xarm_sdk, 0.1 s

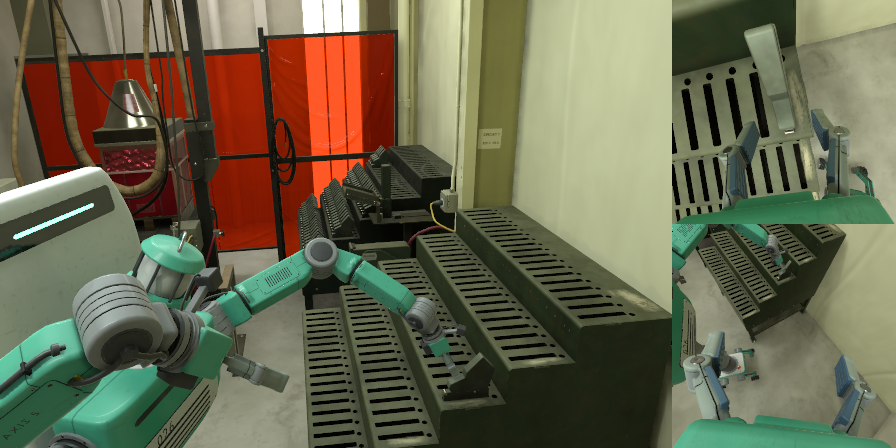R 416 -239 1629, 27 69 -67, 92 -39 -3, 116. L 664 550 1101, 42 16 -89, 35 -94 0, 65. Base. Camera 700 -746 2025, -27 90 -33, 96 27 -5
right.set_servo_cartesian([416.3, -239.1, 1629.1, -177.3, -47.5, 65.3])
right.set_gripper_position(850)
left.set_servo_cartesian([663.9, 550.0, 1100.5, -179.9, -26.9, 20.6])
left.set_gripper_position(473)
base.move(0.0, 0.0, 0.0)

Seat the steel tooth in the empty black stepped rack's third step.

right.set_servo_cartesian([416.0, -238.7, 1629.5, -177.4, -47.5, 65.3])
left.set_servo_cartesian([635.4, 539.3, 1135.6, -179.7, -25.1, 20.5])
